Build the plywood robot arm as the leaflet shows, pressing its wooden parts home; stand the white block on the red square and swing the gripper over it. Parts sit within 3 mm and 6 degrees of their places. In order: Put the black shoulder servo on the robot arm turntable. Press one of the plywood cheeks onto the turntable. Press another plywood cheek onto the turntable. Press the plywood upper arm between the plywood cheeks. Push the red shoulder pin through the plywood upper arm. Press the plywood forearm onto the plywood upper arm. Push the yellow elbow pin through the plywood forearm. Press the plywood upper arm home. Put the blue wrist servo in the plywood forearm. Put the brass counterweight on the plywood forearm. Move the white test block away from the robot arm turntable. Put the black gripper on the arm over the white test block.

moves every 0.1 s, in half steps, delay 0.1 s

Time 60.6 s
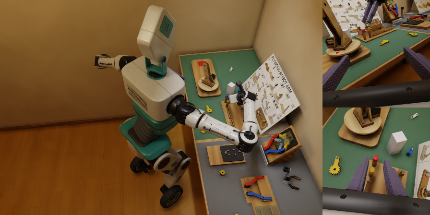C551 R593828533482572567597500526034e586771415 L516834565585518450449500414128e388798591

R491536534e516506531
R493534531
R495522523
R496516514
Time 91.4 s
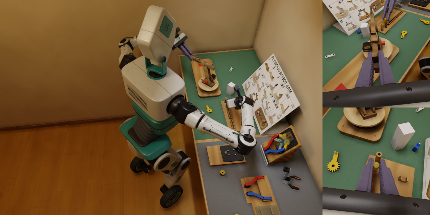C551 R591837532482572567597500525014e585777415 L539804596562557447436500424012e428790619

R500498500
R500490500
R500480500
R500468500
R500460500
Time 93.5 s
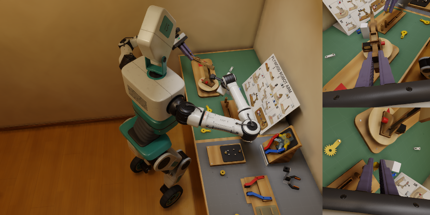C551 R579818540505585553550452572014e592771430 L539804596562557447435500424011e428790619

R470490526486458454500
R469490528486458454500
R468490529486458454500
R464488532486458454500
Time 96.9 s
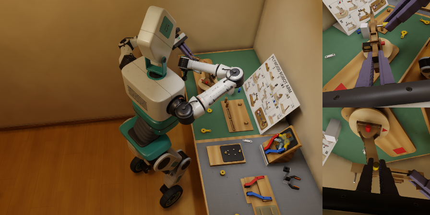C551 R553804573546569555423500564014e582747493 L539804596562557447435500424011e428790619

R514500516
R510500511
R505500508501500498500
R505500508
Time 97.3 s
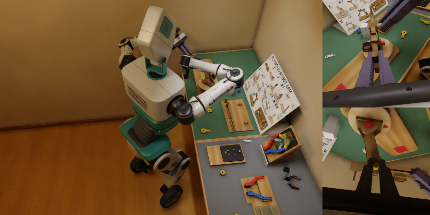C551 R555804576546570555423500564014e583748493 L539804596562557447436500424011e428790619

hold
hold
R505500508502500501516 L500500500501500498529
hold
hold
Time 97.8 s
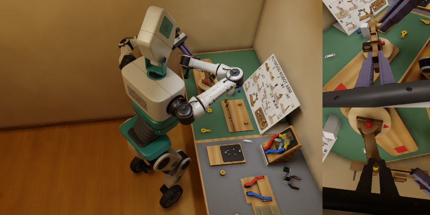C551 R555804576546570555423501564014e582748493 L539804596563557447436500423011e428790619

L500500500500500500500
hold
hold
R498494496 L496496507
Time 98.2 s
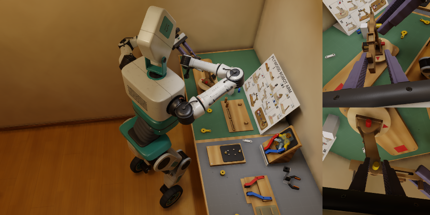C551 R555804577546569555423500564030e583748493 L539804596563557447436500424040e428790619

R490482486 L486486515
R487464475502504504500 L474474524
R494444468505516510500 L465466530
R514434473508530521500 L472452541500492500500
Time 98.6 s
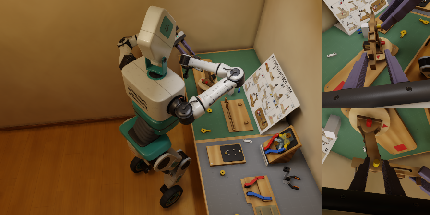C551 R554800574546569555424499565030e583746492 L536801599563557447436500423040e425789619

R540434485512542531500 L488436554501480498500
R559442492514550534491 L507430561499468497500
R566452496516552536500 L524436567499456494500
R568470500516554536500 L533450572499450490500e478474498
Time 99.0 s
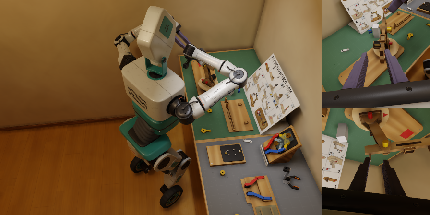C551 R561786570546575547449479583030e585742487 L533788610570557457447501415040e421783619

R568490500517554534500 L534468575497450486500
R567508502518554532500 L528492572495454485500
R569526503518554532500 L522512563495460485500
R568542504519554533500 L517518548497470486500
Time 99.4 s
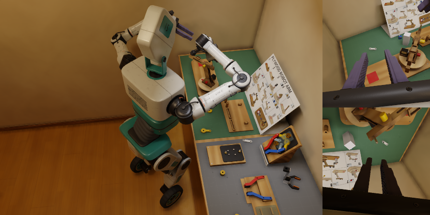C551 R576783570543582538495460591021e587745483 L540781627586549485482502402040e416779618

R570556505519554533500 L509514531497482489500
R571566504518554532500 L504508517499490494500
R568570500517554529500 L502504508
R566572496517554529500
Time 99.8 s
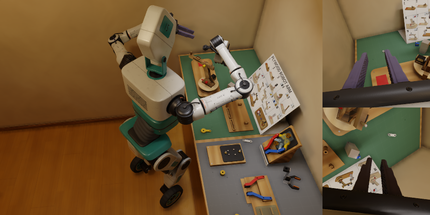C551 R592795571536587533543453577021e591754480 L542784634591542498498500400040e412780617

R561570493518554532500
R555566487518554532500
R549562481519554530500
R541556476518554532500
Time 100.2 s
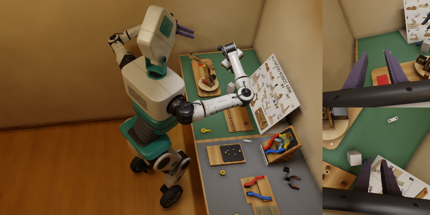C551 R605810569527591531581461544021e593765475 L542784634591542499498500400040e413780617

R532550471515554533500
R523550470515554533500
R519556469515554533500
R516560477513546529500
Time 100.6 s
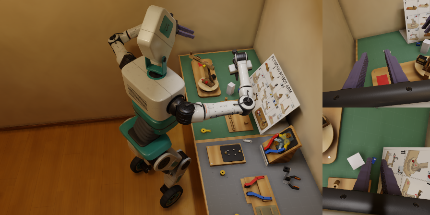C551 R613822563517593533598481502021e594774467 L542784634591542498498500400040e413780617

R515562491510534522500
R511552502506520513500
R506536506502508504500
R501518506500502500500
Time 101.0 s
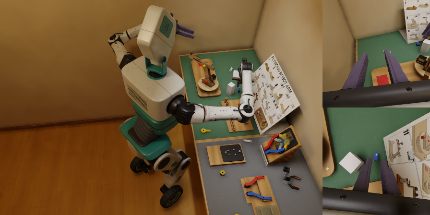C551 R616835560510593536597500474021e594781463 L543784634591542499498500400040e413780617

R499508502
hold
hold
hold
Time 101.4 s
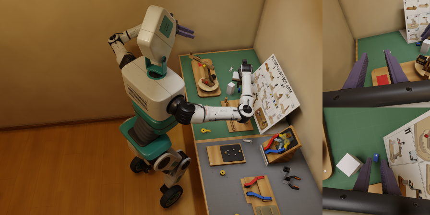C551 R616838561510593536596500473021e593782464 L543784634591542499498500400040e413780617

R501518506
R503538514
R504546517 L500500500
R505542515
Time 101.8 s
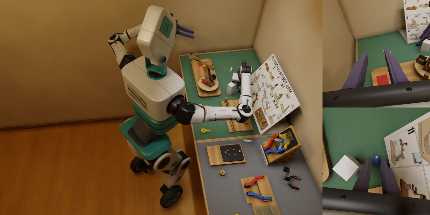C551 R617843563510593536596500474021e593784465 L543784634591542499498500400040e413780617

R503530511
R502518508
R501510503
hold
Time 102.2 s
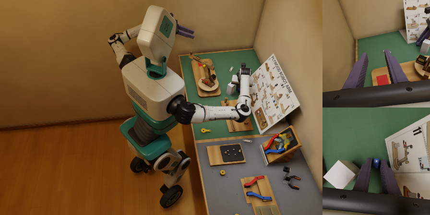C551 R617849565510593536596500474021e591787468 L542784634591542499498500400040e413780617

hold
R500498500500500500479
hold
hold
hold
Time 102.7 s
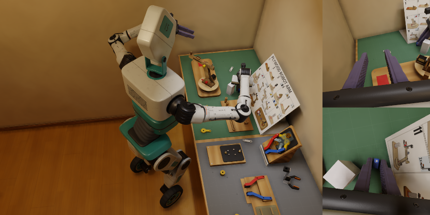C551 R617849565510593536596500474012e591787468 L542784634591542499498500400040e413780617

hold
R500490500
R500480500
R500470500
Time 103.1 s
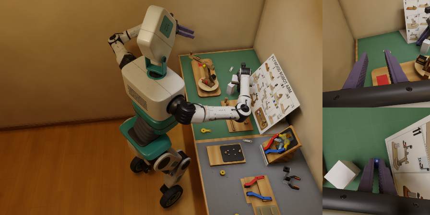C551 R617848565510593536596500474011e592786468 L542784634591542499498500400040e413780617

R500466500
R500470500
R500480500
hold
